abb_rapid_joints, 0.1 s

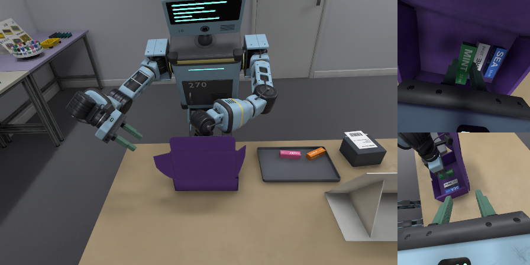R joints 101 26 -24 56 85 -105 -55, 654 -238 250, 9 73 -68, 99 -16 -5, 49. L joints 108 3 -78 62 75 -96 57, 585 -5 69, 0 0 -100, -1 -100 0, 25. Torso joints 394. Base. Camera 1321 47 782, -80 -8 -60, -5 100 -6
T_ROB_R: MoveAbsJ [100.9,26.4,-23.8,56.5,85.5,-104.8,-55.1], vmax, fine, tool0;
T_ROB_R: g_MoveTo 49.2;
T_ROB_L: MoveAbsJ [107.8,2.8,-77.8,62.4,75.4,-95.6,57.1], vmax, fine, tool0;
T_ROB_L: g_MoveTo 25.1;
Set_torso [394.5];
Set_base [0.0,0.0,0.0];

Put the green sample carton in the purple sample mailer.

T_ROB_R: MoveAbsJ [100.8,26.5,-23.7,56.5,85.5,-104.8,-55.1], vmax, fine, tool0;
T_ROB_L: MoveAbsJ [104.7,3.0,-79.3,61.7,73.5,-92.2,56.4], vmax, fine, tool0;
T_ROB_L: g_MoveTo 19.2;
Set_base [0.0,-0.2,0.0];
